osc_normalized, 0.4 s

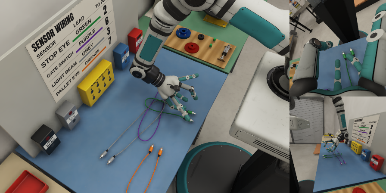R 347 32 108, -81 -20 -56, 53 17 -83, 52, tips 0 -34 147, 113 -37 129, 20 28 146, -20 28 146, -113 -37 129. Base. Camera 207 618 958, 30 -49 -82, -86 -51 -1

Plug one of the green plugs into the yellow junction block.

[0.000, -0.056, -0.049, -0.057, 0.026, -0.072, 0.34, 0.000, 0.000, 0.000, 0.000, 0.000, 0.000, 0.000, 0.000, 0.000, 0.000, 0.000, 0.000, 0.000, 0.000, 0.000, 0.000, 0.000, 0.000]
